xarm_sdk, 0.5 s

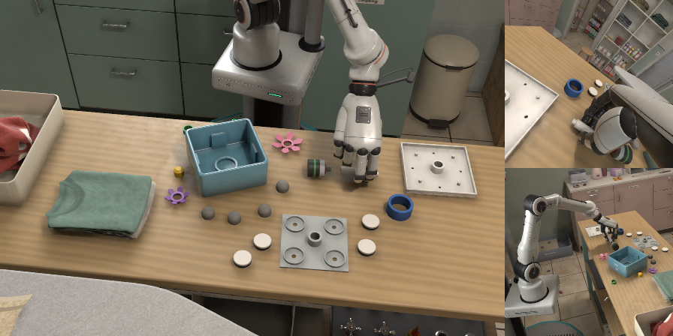R 542 437 29, -1 1 -100, 98 22 0, 15, tips 22 48 177, 33 85 178, 9 85 178, -14 61 79, -31 59 73. Camera 1607 500 1087, -66 -22 -72, -32 95 1
arm.set_servo_cartesian([541.8, 437.1, 28.6, -179.7, -0.7, 102.6])
arm.set_gripper_position(96)
arm.move_thumb(21.6, 48.1, 176.8)
arm.move_index(33.2, 85.0, 177.8)
arm.move_middle(8.6, 84.6, 178.1)
arm.move_ring(-14.2, 60.6, 79.3)
arm.move_little(-31.0, 59.2, 72.5)

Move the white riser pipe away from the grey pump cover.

arm.set_servo_cartesian([563.0, 438.3, 57.5, -179.8, -0.8, 102.7])
arm.set_gripper_position(4)
arm.move_thumb(21.8, 58.2, 174.3)
arm.move_index(32.5, 80.1, 176.2)
arm.move_middle(8.3, 79.2, 176.0)
arm.move_ring(-14.8, 61.6, 78.7)
arm.move_little(-30.4, 59.2, 72.5)
